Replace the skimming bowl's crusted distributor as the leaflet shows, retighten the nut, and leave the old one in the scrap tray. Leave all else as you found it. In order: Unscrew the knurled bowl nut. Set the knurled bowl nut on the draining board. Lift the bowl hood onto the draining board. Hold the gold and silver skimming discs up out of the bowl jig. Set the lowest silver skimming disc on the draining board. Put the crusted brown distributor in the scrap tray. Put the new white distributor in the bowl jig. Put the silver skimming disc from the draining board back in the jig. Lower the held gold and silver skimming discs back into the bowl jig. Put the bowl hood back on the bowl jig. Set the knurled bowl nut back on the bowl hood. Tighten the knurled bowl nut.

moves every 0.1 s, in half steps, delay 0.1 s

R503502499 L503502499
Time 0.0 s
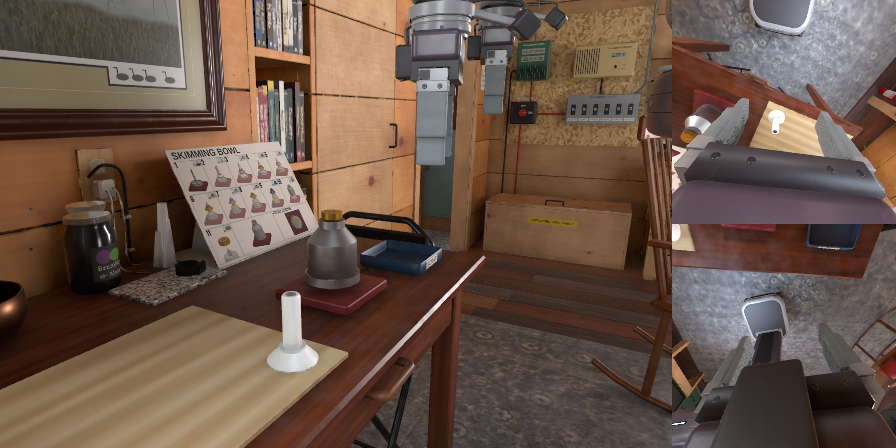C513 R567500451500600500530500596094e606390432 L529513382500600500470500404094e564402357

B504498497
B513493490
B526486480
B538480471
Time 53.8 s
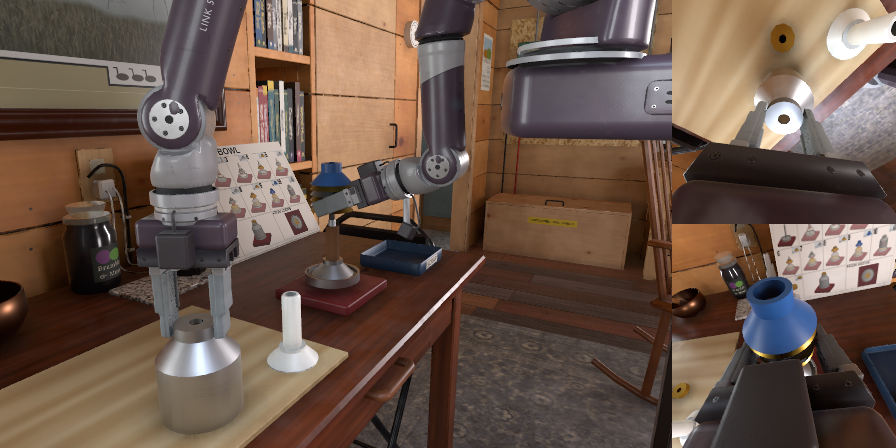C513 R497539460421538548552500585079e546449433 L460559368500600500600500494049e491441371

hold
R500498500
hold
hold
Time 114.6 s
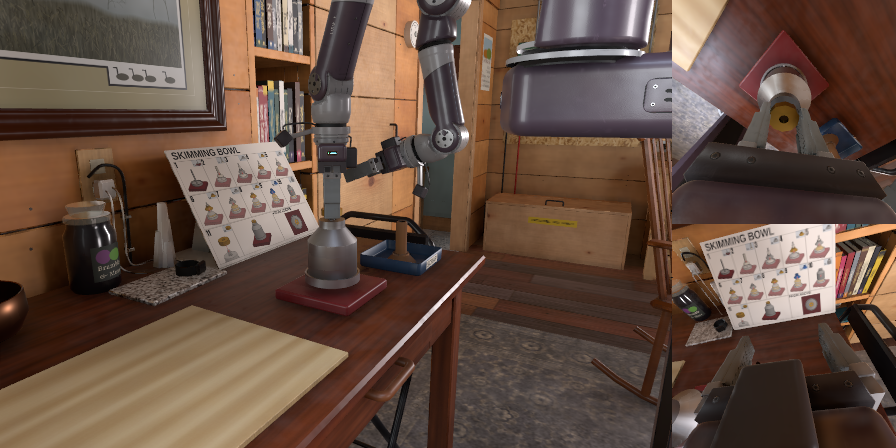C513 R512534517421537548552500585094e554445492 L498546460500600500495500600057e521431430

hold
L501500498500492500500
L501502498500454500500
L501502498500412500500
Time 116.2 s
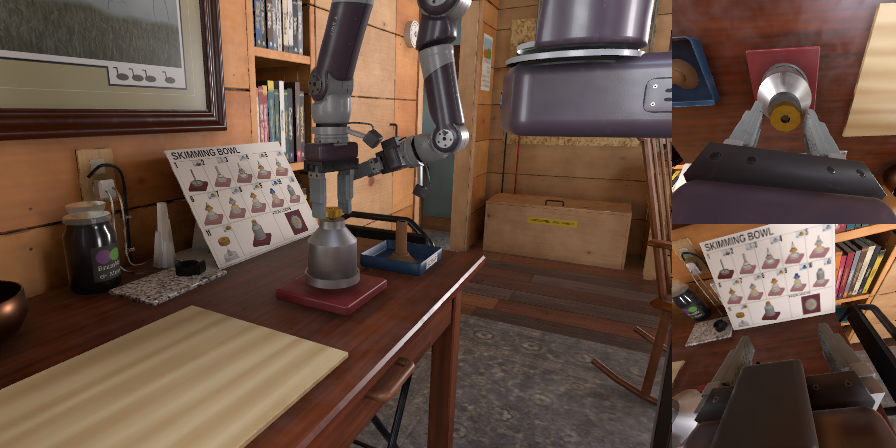C513 R512534517421537548552500585094e554445492 L498546460500600500446500416057e521431430

L501500498502384501500
L501500498502382501500
L501502498500384500500
L503502497500386500500
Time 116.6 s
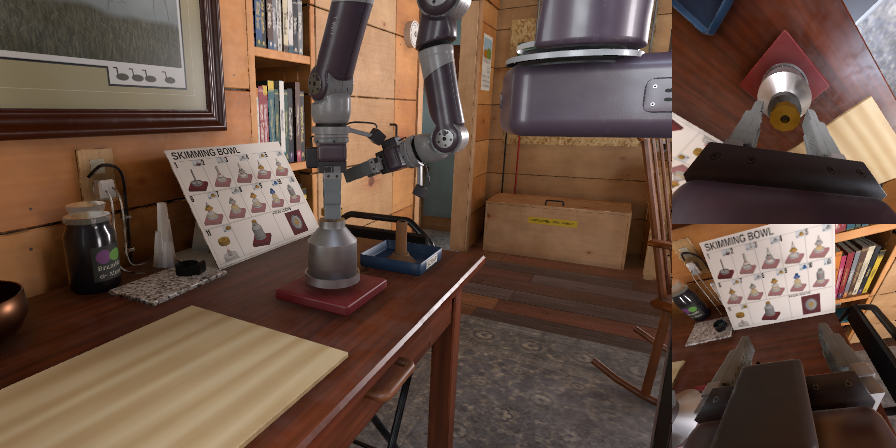C513 R512534517421537548552500585094e554445492 L498546460500600500526500404057e521431430

L503500499500384500500
L501500498500384500500
L501502498500384500500
L501502498500392500500
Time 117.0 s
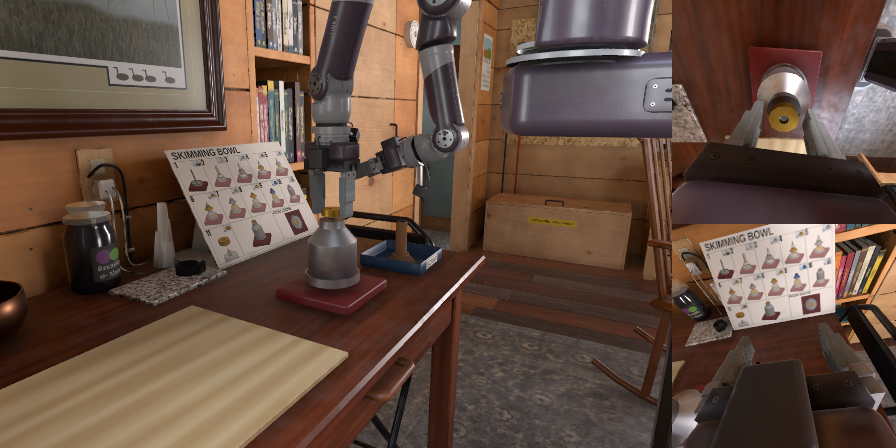C513 R512534517421537548552500585094e554445492 L498545460500600500589500455057e521431430

L501502498500430500500
hold
hold
L503500499500500500469
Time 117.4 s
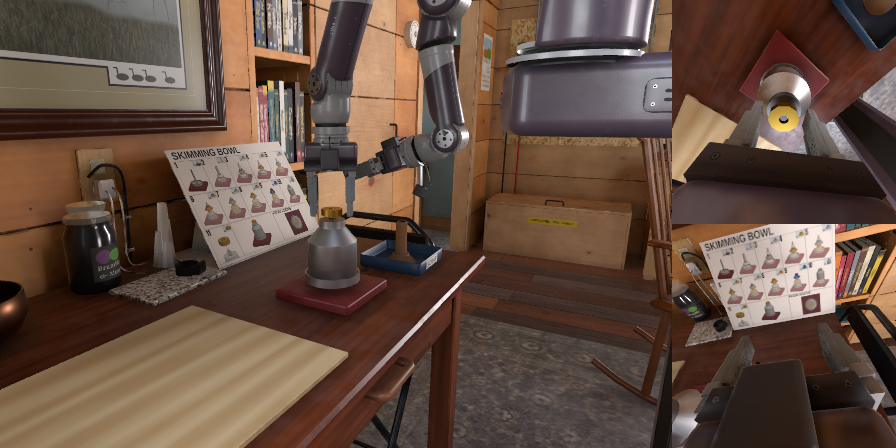C513 R512534517421537548552500585094e554445492 L498546460500600500600500495057e521431430

hold
hold
hold
L501502498500508500500
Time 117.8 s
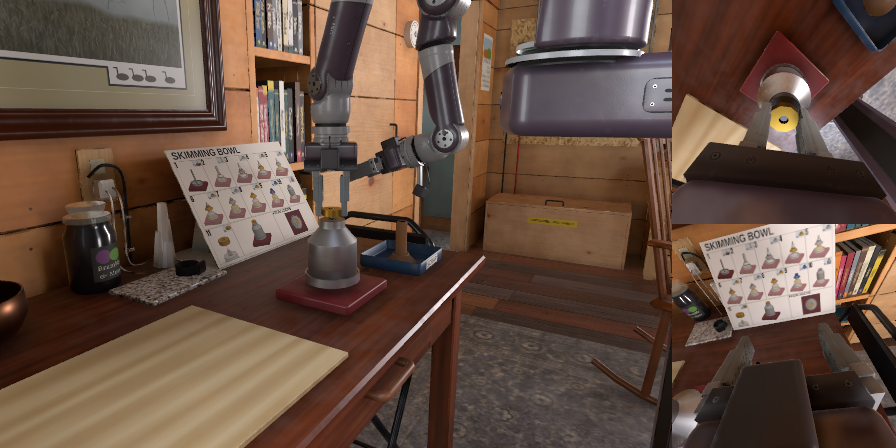C513 R512534517421537548552500585094e554445492 L498546460500600500600500495036e521431430

L501502498500548500500
L501502498500590500500
L501502498500612500500
L501502498500616500500
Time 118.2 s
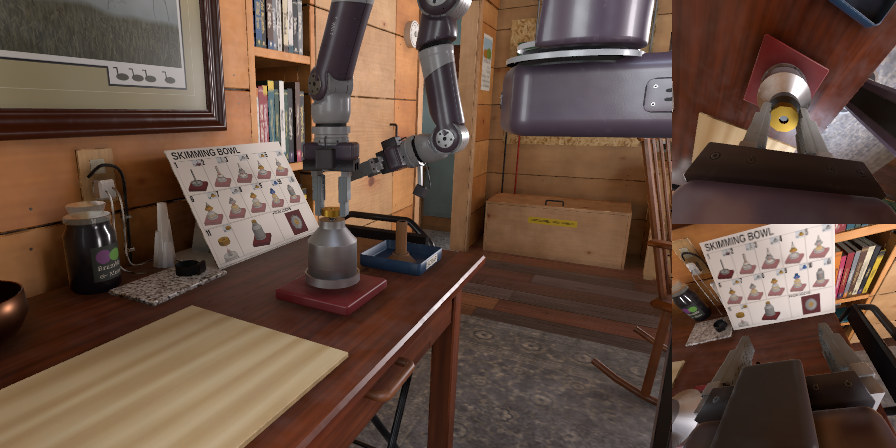C513 R512534517421537548552500585094e554445492 L498546460500600500588500453037e521431430

L501502498500614500500
L501502498502616501500
L500502500500616500500
L500502500500616500500
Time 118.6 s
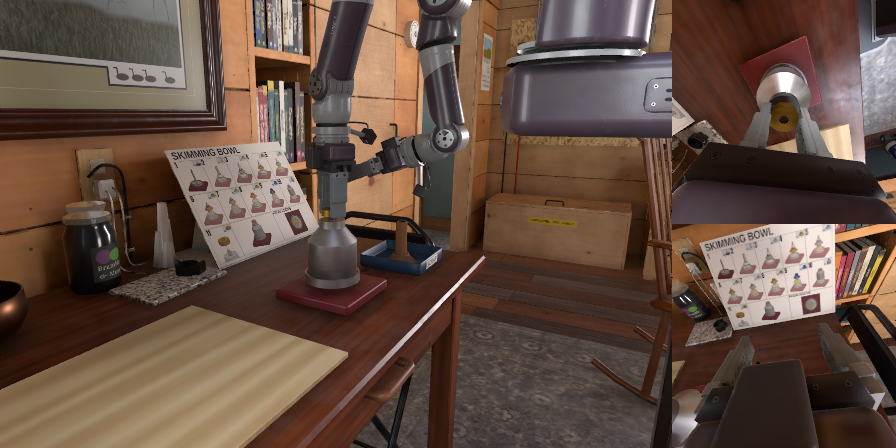C513 R512534517421537548552500585094e554445492 L498546459500600500525500403037e521431430

L500502500500614500500
L500502500500616500500
L500502500500616500500
L499502502500616500500
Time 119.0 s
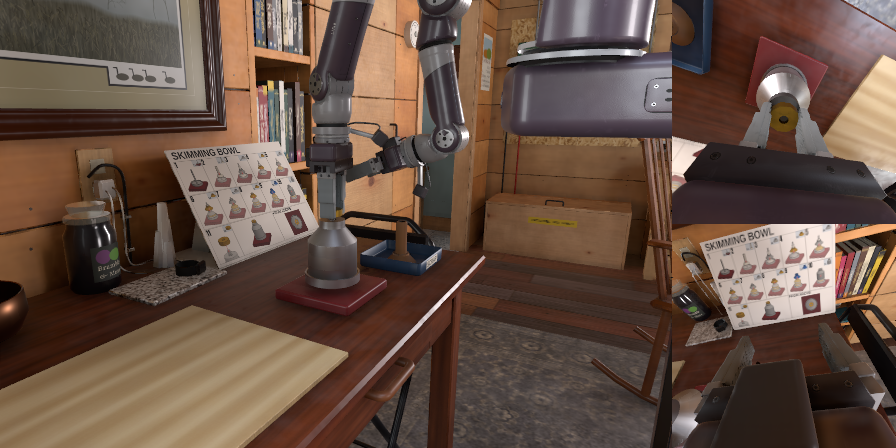C513 R512534517421537548552500585094e554445492 L498546459500600500445500417037e521431430

L499504502500616500500
L499504502500616500500
L501504503500616500500
L501504503500616500500
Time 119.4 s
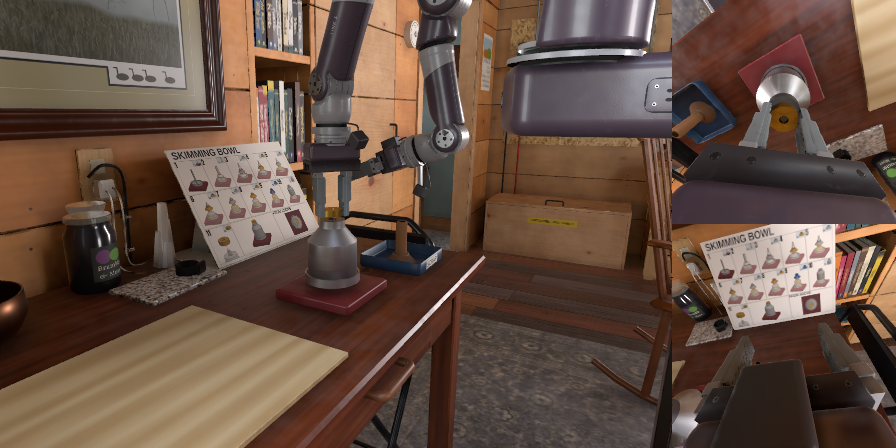C513 R512534517421537548552500585094e554445492 L498546459500600500401500485037e521431430

L501504503500616500500
L503504503500616500500
L503504503500614500500
L504504501500616500500
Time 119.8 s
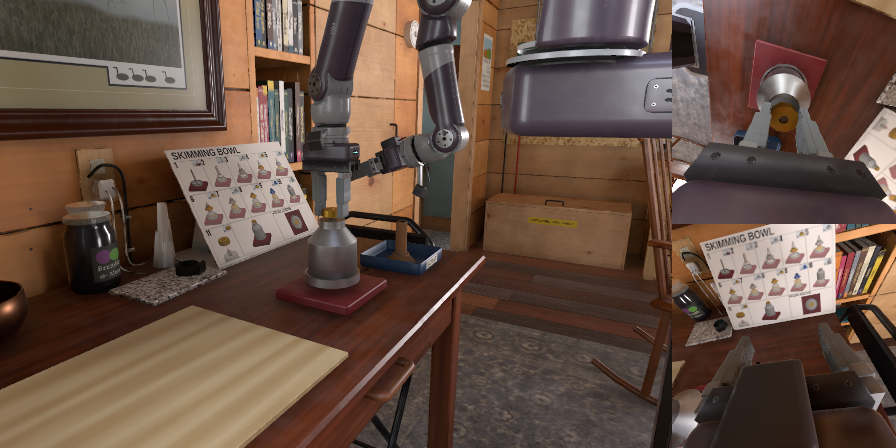C513 R512534517421537548552500585094e554445492 L497546459500600500422500563037e521431430

L504504501500616500500
L504504501500610500500
L504504501500572500500
hold
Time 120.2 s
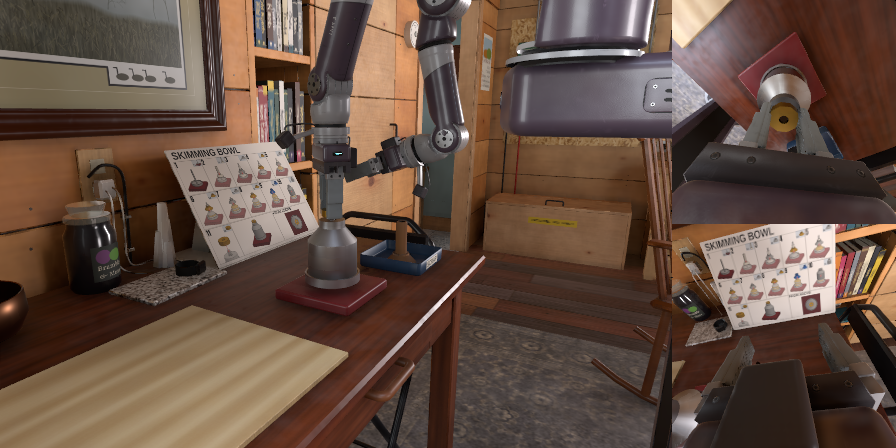C513 R512534517421537548552500585094e554445492 L497546459500600500491500600037e521431430

hold
hold
L504504501500500500520
hold
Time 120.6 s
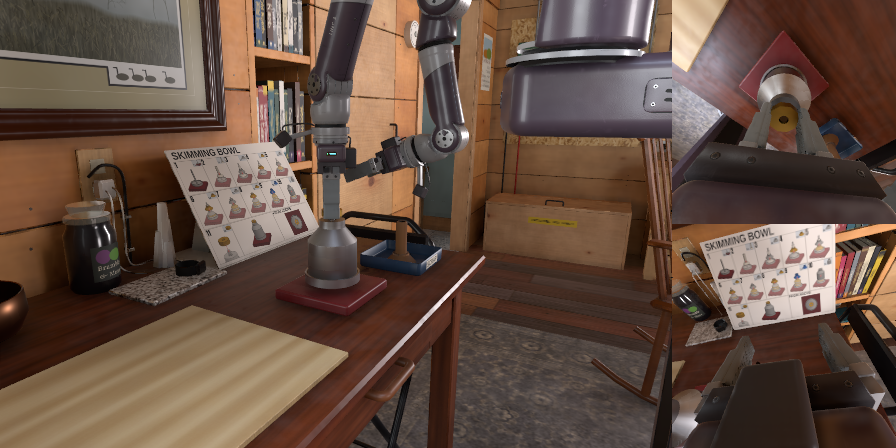C513 R512534517421537548552500585094e554445492 L497546459500600500496500600045e521431430

hold
hold
L501500496500474500500
L501500496500430500500
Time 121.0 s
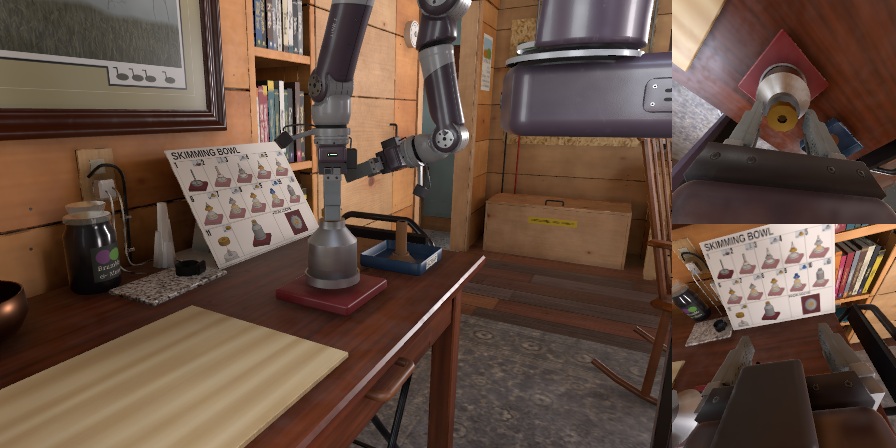C513 R512534517421537548552500585094e554445492 L498546460500600500489500599057e521431430

L503502499500396500500
L503502499500384500500
L501502498500384500500
L501500498500386500500
